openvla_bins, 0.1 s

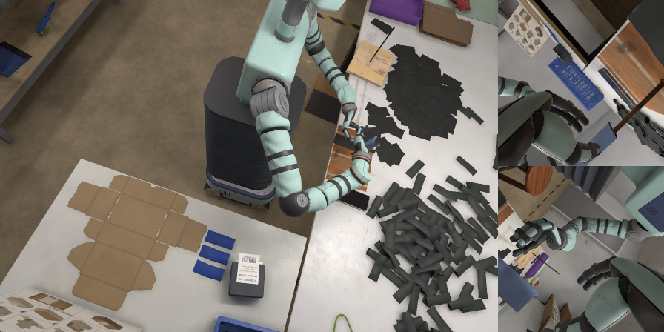R 468 -108 1195, 82 -37 44, -49 -84 22, 57, tips 13 5 105, 18 74 106, 3 75 105. L 466 -118 1335, 64 76 -12, 75 -59 31, 26, tips 13 -20 104, 18 -59 106, 4 -59 105. Base. Camera 1992, 10 -41 -91

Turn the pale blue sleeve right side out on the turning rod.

130 126 127 132 120 138 203 128 128 128 128 128 128 128 128 128 128 128 128 128 128 128 83 128 128 128 128 128 128 128 128 128 128 128 128
